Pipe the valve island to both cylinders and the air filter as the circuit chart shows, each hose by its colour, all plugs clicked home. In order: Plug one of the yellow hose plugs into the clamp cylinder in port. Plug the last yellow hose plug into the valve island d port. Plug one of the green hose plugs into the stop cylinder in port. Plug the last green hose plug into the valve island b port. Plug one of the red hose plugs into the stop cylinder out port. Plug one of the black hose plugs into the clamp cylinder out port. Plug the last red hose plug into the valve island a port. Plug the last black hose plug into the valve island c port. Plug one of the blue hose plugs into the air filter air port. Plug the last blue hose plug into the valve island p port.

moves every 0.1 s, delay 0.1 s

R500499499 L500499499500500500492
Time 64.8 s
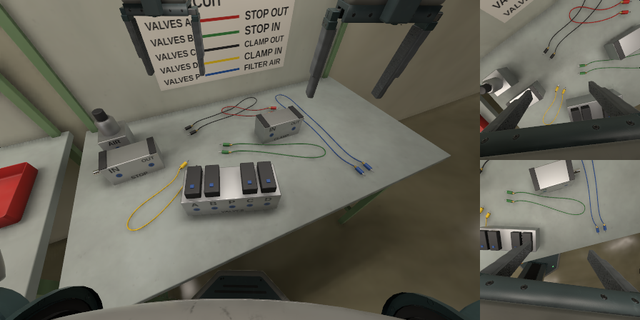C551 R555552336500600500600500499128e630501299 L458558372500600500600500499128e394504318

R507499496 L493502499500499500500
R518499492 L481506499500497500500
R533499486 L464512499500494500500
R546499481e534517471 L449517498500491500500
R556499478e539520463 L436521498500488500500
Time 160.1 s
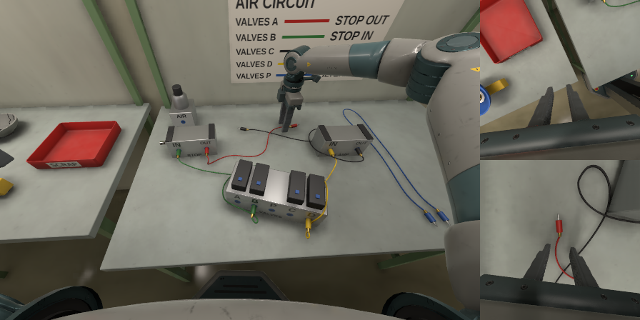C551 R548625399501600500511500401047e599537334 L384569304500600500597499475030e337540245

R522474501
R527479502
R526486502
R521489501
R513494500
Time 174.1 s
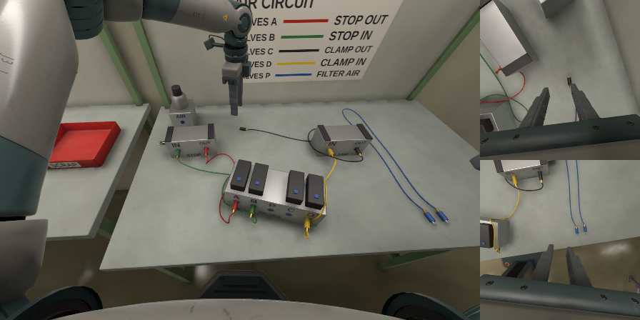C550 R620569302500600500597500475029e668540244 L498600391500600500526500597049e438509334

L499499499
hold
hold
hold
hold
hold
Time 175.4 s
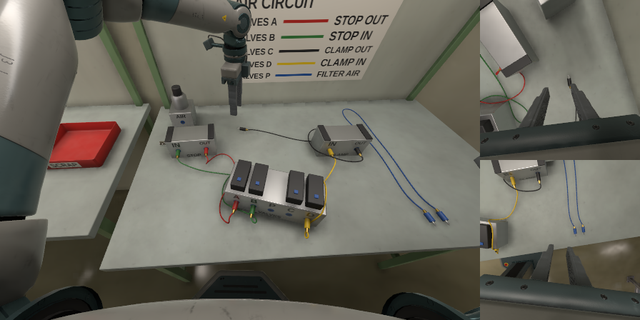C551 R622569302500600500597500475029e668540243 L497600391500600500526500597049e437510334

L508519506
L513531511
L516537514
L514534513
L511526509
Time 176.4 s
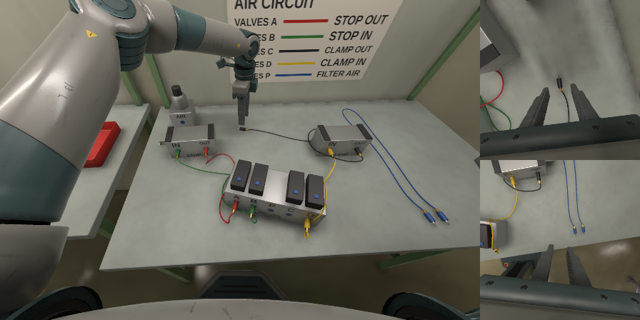C551 R622569302500600500597500475029e668539242 L504616397500600500526500597049e447524339

L500517499
L500526498
L501528498
L501526498
L501522498
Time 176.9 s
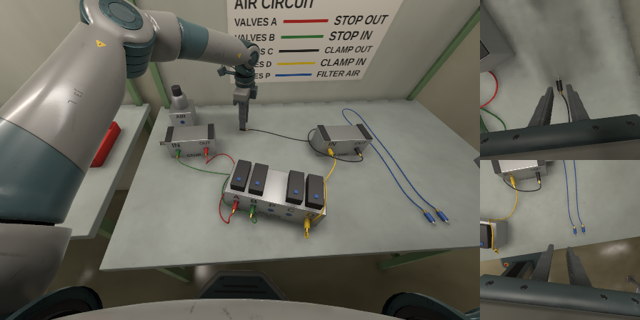C551 R622569302500600500597500475029e668539242 L505625397500600500525500597030e448530340

L500514499
hold
hold
L499499498500500500471
hold
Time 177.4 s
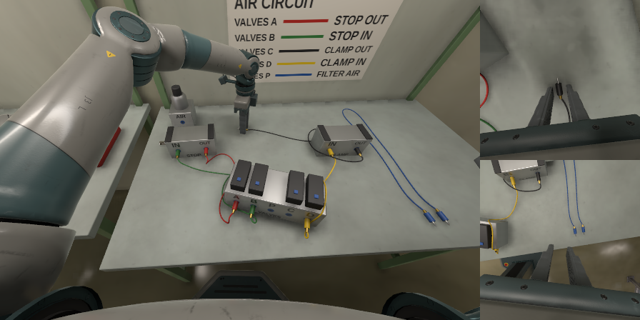C551 R622569302500600500597500475029e668539242 L505630397500600500525500597030e449532340

hold
hold
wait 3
Le496512502
Le492520504
Le488526504
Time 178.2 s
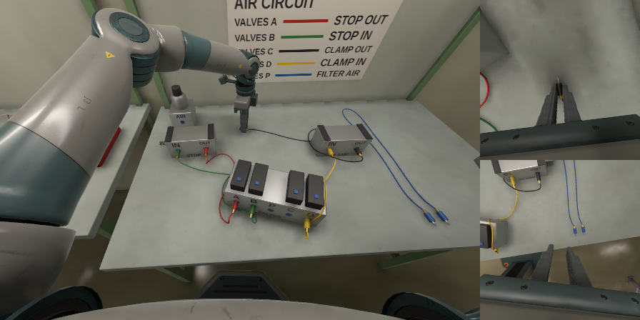C550 R622569302500600500597500475029e668539243 L505630397500600500525500597012e448532341

Le490526504
Le491527503
Le491528502
Le494528502
L499496500e494525500
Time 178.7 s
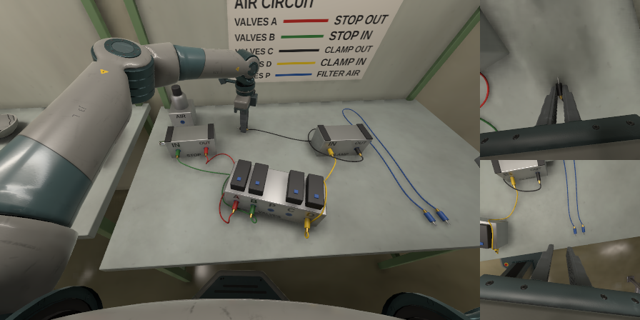C551 R622569302500600500597500475029e668539242 L505630397500600500525500597012e442543342

L499486500e498512500
L500473499e500495499
L503458496501501500500
R499499498 L508452490500503500500
L521462477500508500500
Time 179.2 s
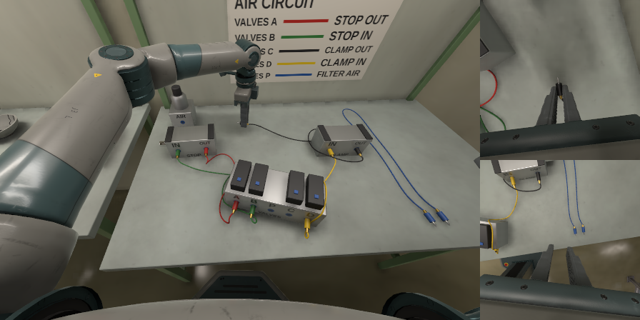C551 R622569302500600500597500475029e668540242 L506620396500600500526500597012e440545342

L533479465500512500500
L542493456500515500500
L545497454499516500500
L545498453499516500500
L545499453499516500500
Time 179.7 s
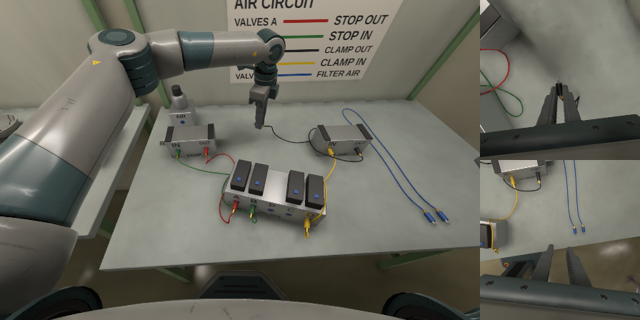C551 R622569302500600500597500475029e668540242 L522613381500600500544500590012e445539342

L544499453500516499500
L544500453500516499500
L545499453499516499500
L545499453499516500500
L545499453499516500500
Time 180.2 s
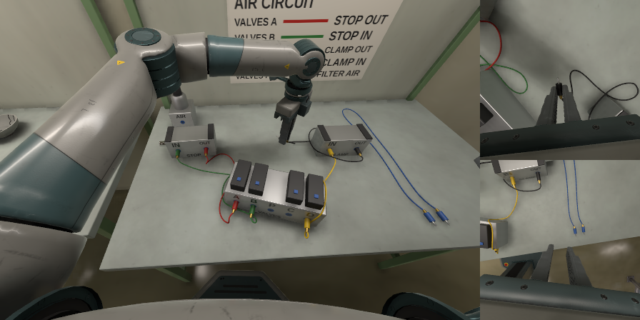C550 R622569302500600500597500475029e668539243 L544613359500600500566500575012e461538340

L545499453500516500500
L544499453500516499500
L543499452500516499500
L542499451500516499500
L540499449500516499500
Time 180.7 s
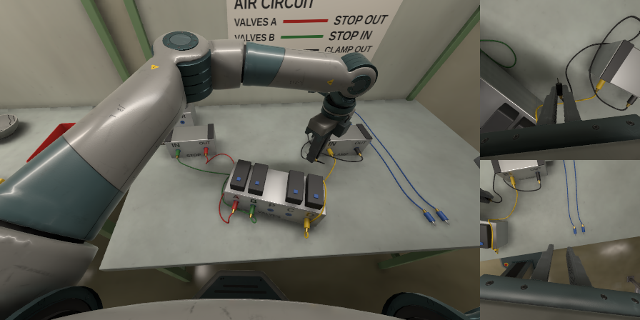C550 R621569302500600500597500475029e668539243 L563613339500600500582500557012e479538335

L536499446500516499500
L528499443500517500500
L513499441500517500500
L498499439500517500500
L487499438499516499500e504493497
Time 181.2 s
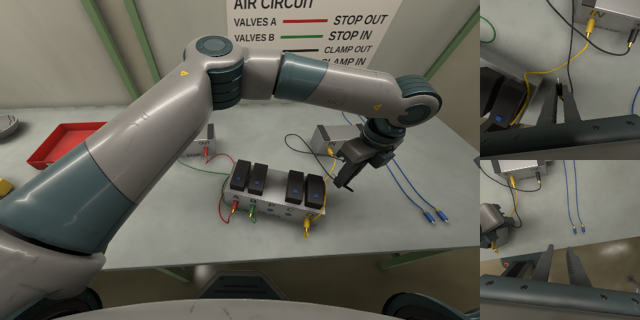C550 R621569302500600500597500475029e667539243 L574613315500600501594500534012e490538330

L480498438499516500500e502493498
L478498438499516500500
L475499439499517500500
L467500445499517501500
L457499455499518501500
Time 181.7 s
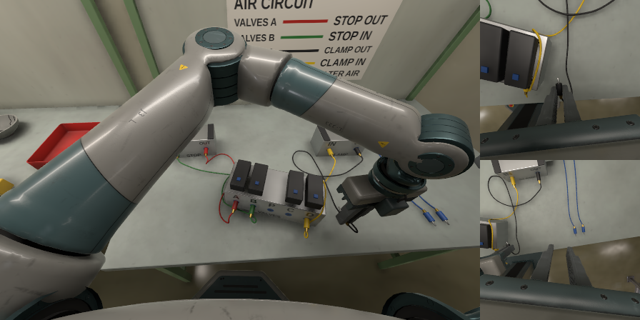C550 R621569302500600500597500475029e668539243 L566613291501600500599499512012e491535329

L446499472499517501500
L439499486499517500500
L435500496499516501500
L438503501499515501500
L449511509499512501500
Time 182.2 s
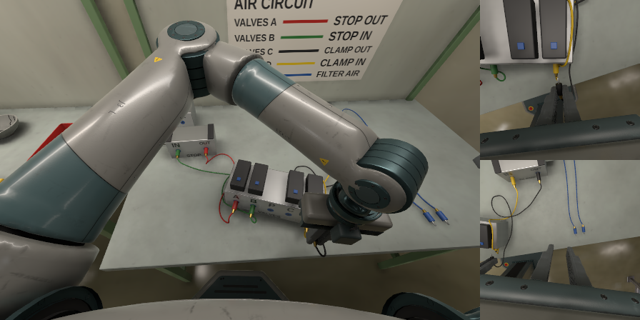C550 R621569302500600500597500475029e668539243 L540613281501600500599499484012e476534336

L464520516500509501500
L481523519500506501500
L492520516
L499512510
hold
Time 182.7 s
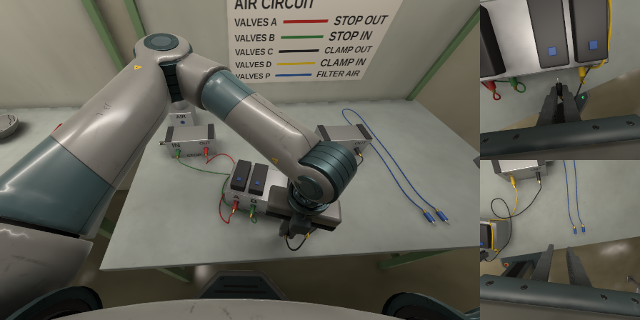C550 R622569302500600500597500475029e668539243 L531621287500600499597499475012e466540339

hold
hold
L499499500
L501499502
L503499505
L504499507
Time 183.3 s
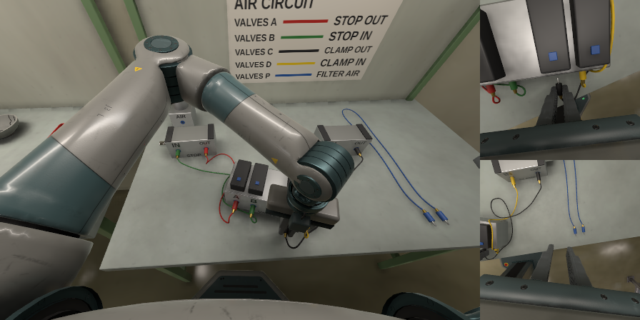C550 R622569302500600500597500475029e668539243 L532622289500600499597500475012e465541339

L503499507
R499499499 L502499506
L501499505
L501499505
L501499506
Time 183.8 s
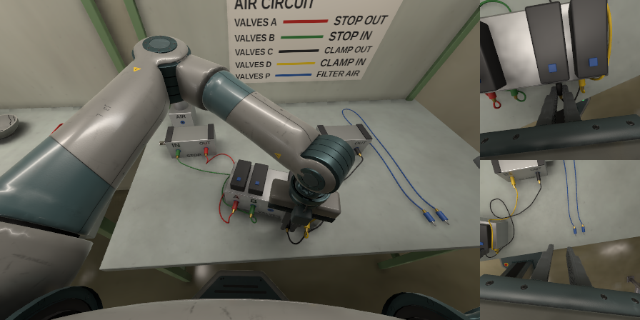C550 R622569302500600500597500475029e668539243 L533622292500600499597500475012e464541340

hold
hold
hold
hold
hold
L501499508
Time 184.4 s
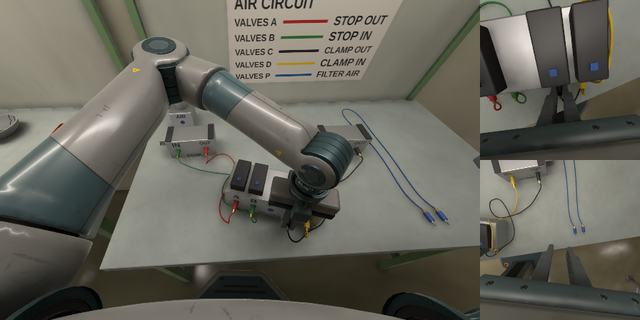C550 R622569302500600500597500475029e668539243 L533622293500600498597500475012e464541340

L503500514
L503500513
L502500512
hold
L501500506
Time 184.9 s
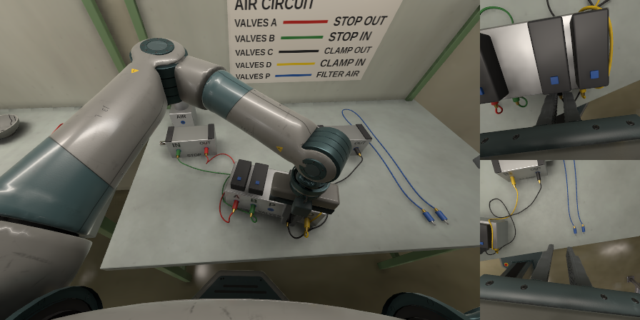C550 R622569303500600500597500475029e668539244 L534622296500600498597500475012e463542341

L500500502
L499499498
L498499497
hold
hold
hold
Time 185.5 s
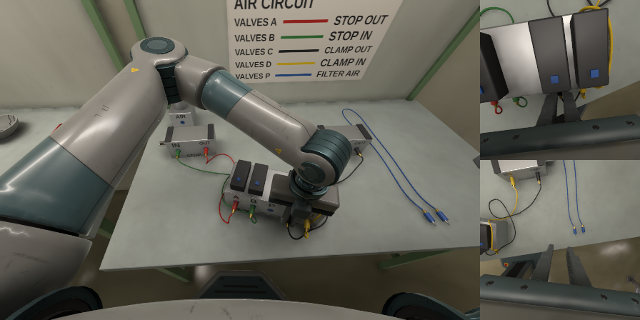C551 R622569302500600500597500475029e668539243 L534622295500600499597499475012e463541340

L498498497500500501517
hold
L499498498
hold
L500494499
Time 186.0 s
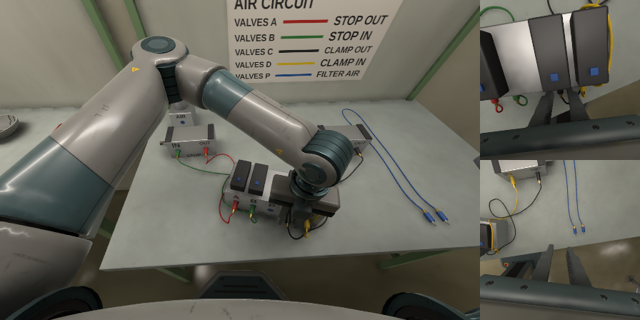C550 R622569302500600500597500475029e668539243 L534622294500600499597500475029e464541340

L499484499
L499469498e499478497
L498456496e496467496
L497448490500500499519e497464494
L495447484
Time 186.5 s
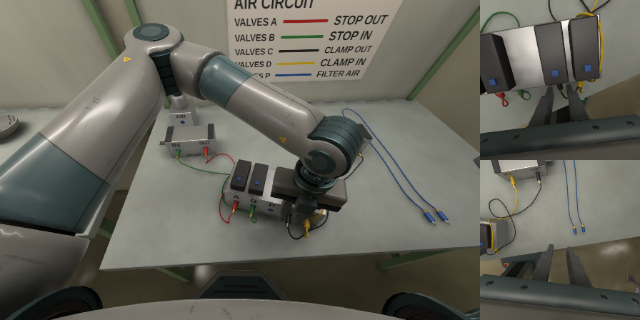C550 R622569302500600500597500475029e668539243 L534613294500600499597500475029e463534339

L494455482500500500500
L494466483
L496479487
hold
hold
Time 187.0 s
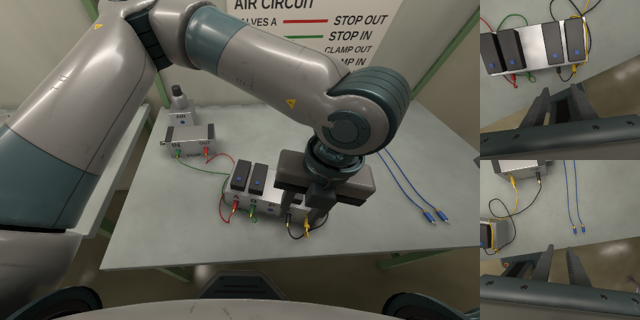C550 R622569302500600500597500475029e668539243 L532595288500600499597500475048e463522336

hold
L499499499
hold
B499500498
B498499489
B496498476
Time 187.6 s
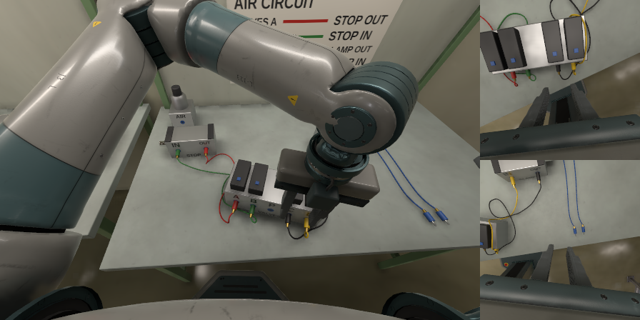C551 R622569302500600500597500475029e668539241 L532594287500600499597500475048e464521336

B493498464
B491497453
B490497443
B488497436
B487496430
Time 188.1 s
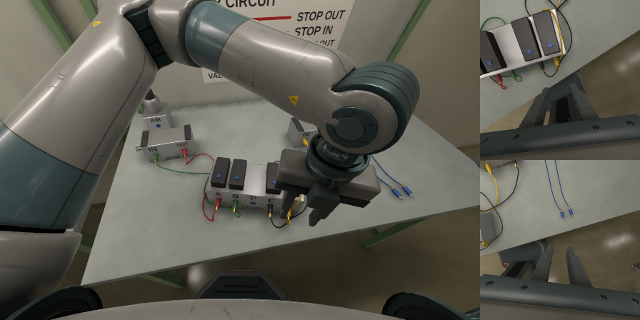C550 R622569302500600500597500475029e669540238 L532594287500600499597500475048e466521336

B486495425
B486496422
B485496423
B486496426
B487496431
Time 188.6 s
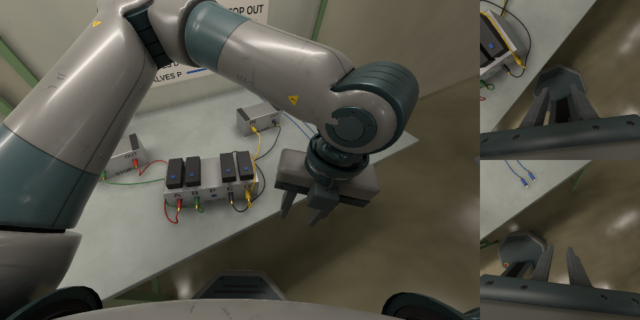C550 R622569302500600500597500475029e668539238 L532594287500600499597500475048e466522336

B489497437
B490497445
B492497455
B494498467
B496499479
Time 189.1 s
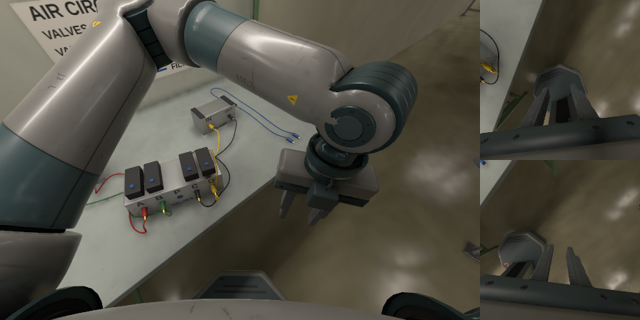C550 R621569302500600500597500475029e668539241 L532594287500600499597500475048e464522337

hold
hold
hold
hold
hold
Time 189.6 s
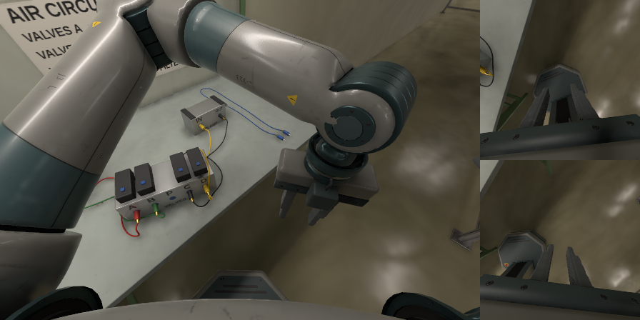C550 R622569302500600500597500475029e668539243 L532594287500600499597500475048e463522336

L500500504500494500500
L500501512500486500500
L501502522500476500500
L502503528500469500500
L503504532501464500500
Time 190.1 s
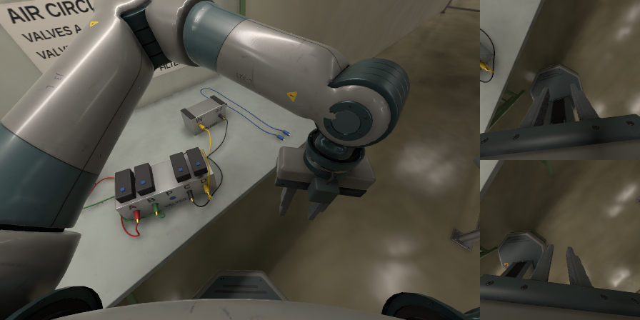C550 R622569302500600500597500475029e668539243 L532595291500600499599500489048e461522337

L503504535501461500500
L503504536501460500500
L503504537500459499500
L503504536501459499500e490496500
L503504537501459500500e492495500
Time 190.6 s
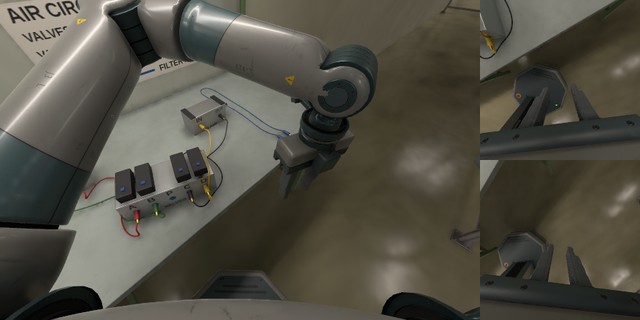C550 R622569302500600500597500475029e668539243 L534597308500600499586501551048e454521337

L503504536501460500500e496495499
L504504536501460500500
L503504537501459500500
L503504537501459500500
L503504537501459499500
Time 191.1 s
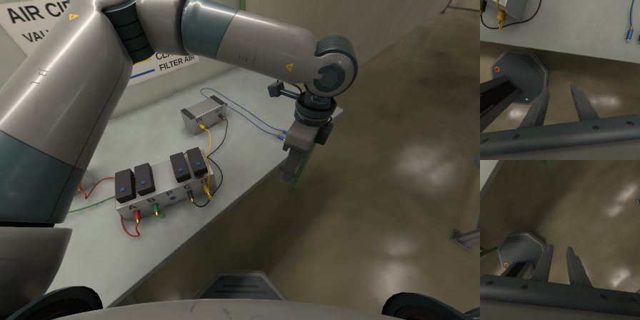C550 R622569302500600500597500475029e668539243 L536599324500600499539501592048e453519337

L503504536501460499500
L503504536501459499500
L503504536500459500500
L503504537500459500500
L503504537501460500500
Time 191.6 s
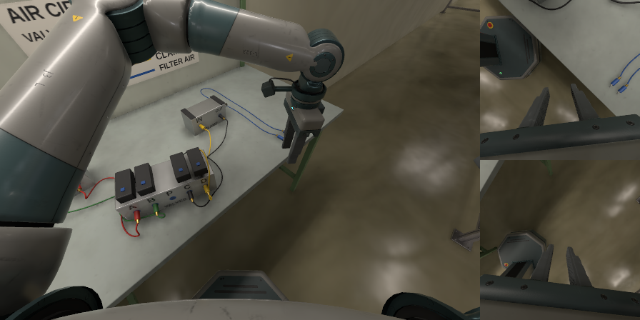C550 R622569302500600500597500475029e668539243 L538602341500600499478501598048e454520337

L503504536501460500500e511499498
L503504536501460500500e513500498
L503504537501459500500
L503504537501459500500
L503504536501459500500
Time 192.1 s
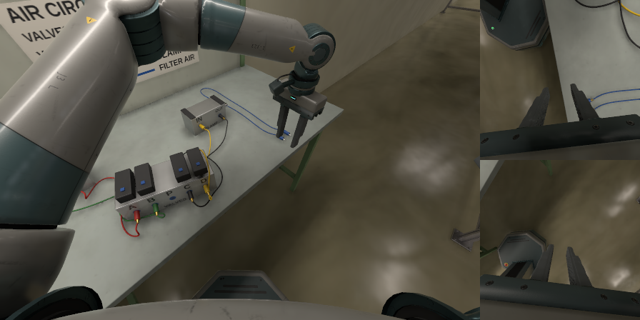C550 R622569302500600500597500475029e668539243 L539603356500600499429500571048e457520337

L503504536501460500500
L503504536501460500500
L503505536501460500500
L503505535501459500500
L503507532501459500500
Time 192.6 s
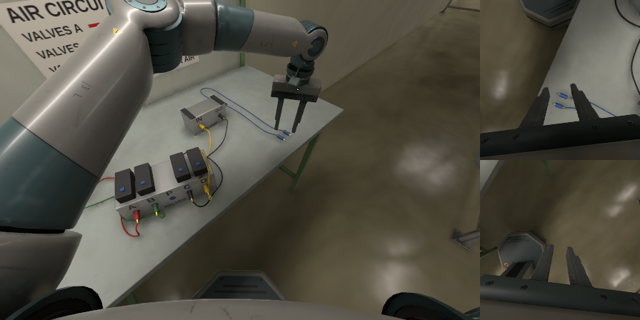C550 R622569302500600500597500475029e668539243 L540606372500600499401500516048e465524336

L502509528501459500500
L501512522501460500500
L501516515501462500500
L500518509501465500500
L500516504501472500500
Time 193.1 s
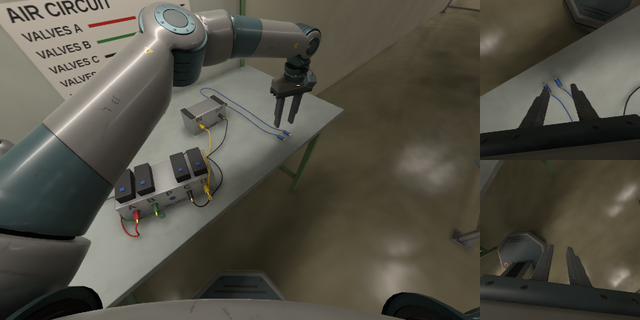C551 R622569302500600500597500475029e668539243 L542611384500600499410499456048e473530336

L499512501501479500500
L499506499501488500500
hold
hold
hold
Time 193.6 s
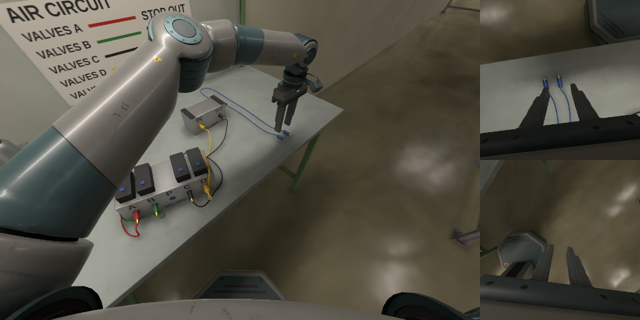C551 R622569302500600500597500475029e668539243 L542616385500600500427500432048e474532336

L499508499500500499481
L499518499500499499500
L498526499500498500500
L498528500500497500500
L498526499500497500500
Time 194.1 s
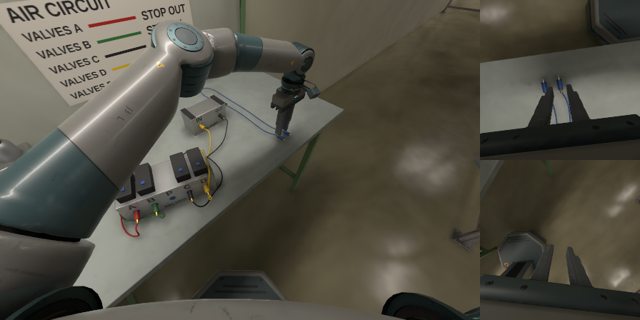C551 R622569302500600500597500475029e668539243 L542622385500600500428500430029e474535336

L498521499
L499513499
hold
hold
L499499499500499500471
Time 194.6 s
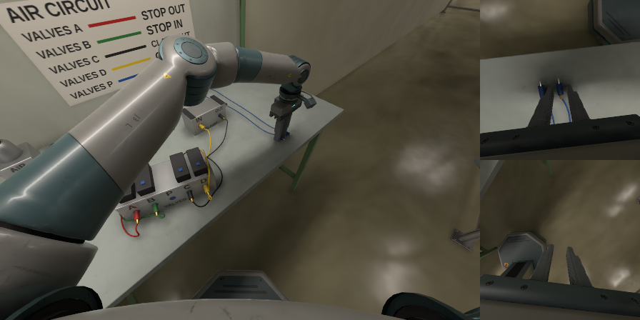C551 R622569302500600500597500475029e668539243 L542630385500600500430500429029e475541337

hold
hold
hold
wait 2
L498487499501501500500
L497474499501504500500
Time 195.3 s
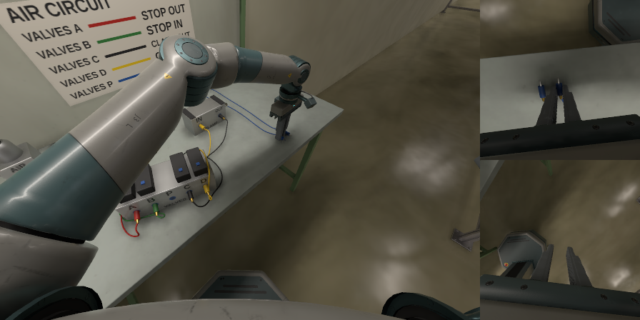C551 R622569302500600500597500475029e668539243 L542629385500600500430500428013e474540337

L492461499500514500500
L484458498499525500500
L468464496499532500500
L452475494500534500500
L439485492500532499500e437479508
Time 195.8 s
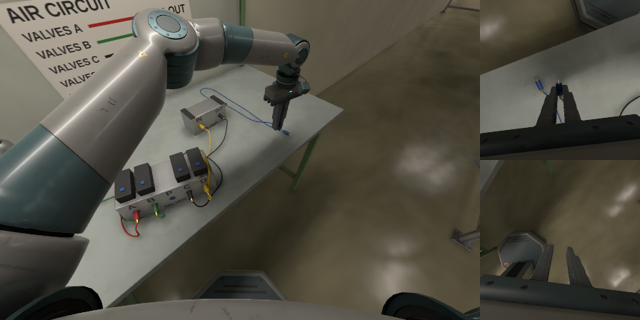C550 R621569302500600500597500475029e668539243 L532614385500600500410500457013e462529338

L433493491499529500500
L432497490499527500500
L432499490499526500500
L432499490499526500500
L431499489499526500500
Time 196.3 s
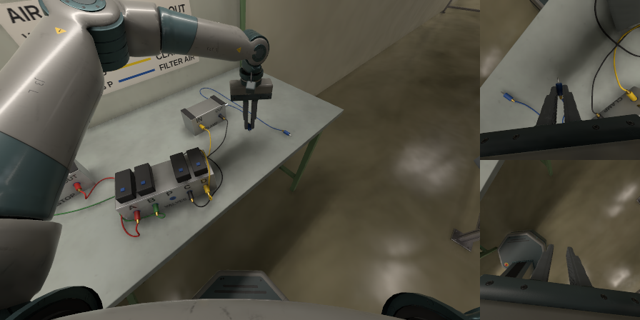C551 R622569302500600500597500475029e668540242 L506613381501600500400501494013e438524339

L432499487500526501500
L432499486500525501500
L433499484500524501500e441499483
L433499482499524500500e442500480
L434499481499524500500e442500476
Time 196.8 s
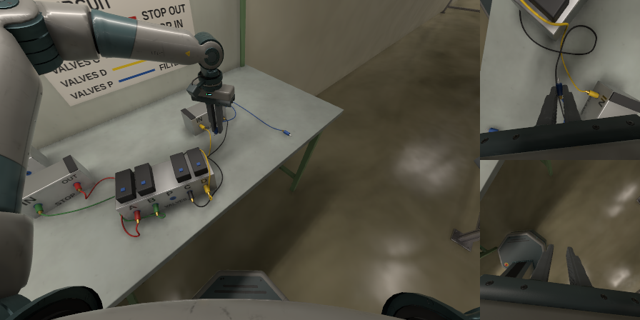C551 R622569302500600500597500475029e668540242 L474613375500600500407500536013e404523331

L433500481499524500500
L433500481499524501500
L433499481500524501500
L434499481500524501500
L434499481500524500500e450508463
